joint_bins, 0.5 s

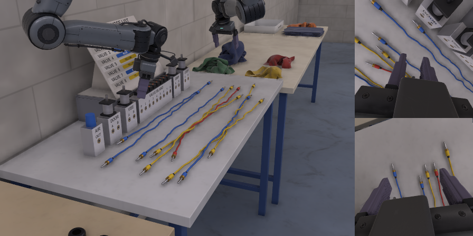R joints 0 20 29 81 -14 -76 57, 406 -620 218, 11 -33 -94, -95 -31 0, 94. L joints 20 32 -103 118 23 -95 132, 159 82 199, 21 17 -96, 81 -57 8, 29. Torso joints 772. Base. Camera -893 809 625, 71 -60 -38, -65 -76 -3

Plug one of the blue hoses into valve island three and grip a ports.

128 129 126 125 129 131 128 255 126 127 129 124 128 131 128 79 92 128 128 128
